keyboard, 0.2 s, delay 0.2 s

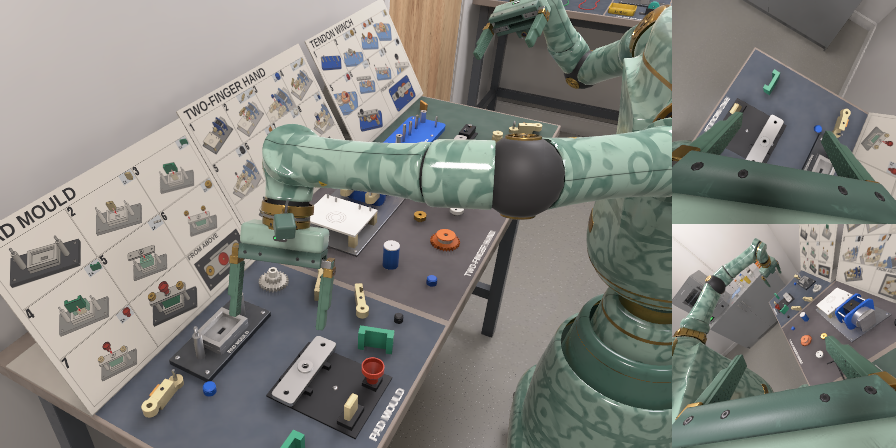R 342 418 1198, -45 42 -79, -66 43 61, 110. L -79 573 588, -10 88 -46, -98 -1 21, 110. Base. Camera 1539, 0 58 81, 100 0 0

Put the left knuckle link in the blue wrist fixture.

R> d5 f7 w8 i1 e2 x40
